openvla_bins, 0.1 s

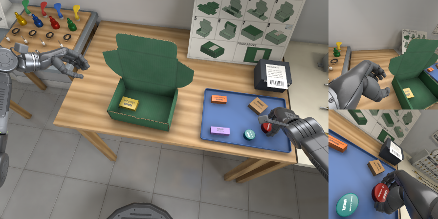R 405 62 758, 1 46 89, 36 -83 43, 51, tips 15 11 125, 21 77 125, 4 77 125, -12 71 122, -27 88 109. L -292 -139 708, 71 47 53, -24 86 -45, 30, tips 15 -24 124, 21 -69 125, 4 -69 125, -12 -70 122, -27 -71 109. Base. Camera 1528, -1 -46 -89

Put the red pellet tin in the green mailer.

128 126 125 128 128 128 96 128 128 128 128 128 128 128 128 128 128 128 128 128 128 128 128 128 128 128 128 128 79 128 128 128 128 128 128 128 128 128 128 128 128 128 128 128 128 128 128
